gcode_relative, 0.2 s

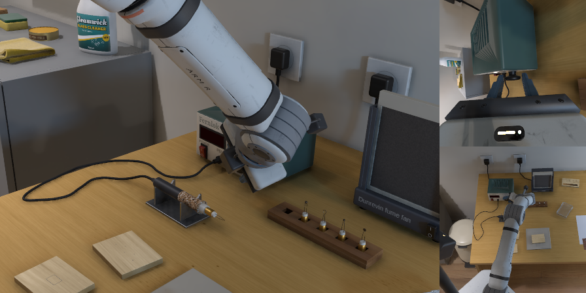R 589 502 42, -16 78 -60, 47 -48 -74, 39. Camera 556 -315 439, 0 91 -41, 100 1 3

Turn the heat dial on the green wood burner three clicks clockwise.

G91 G1 X0.0 Y0.0 Z0.0 A0.0 B0.0 C0.0 S44.4
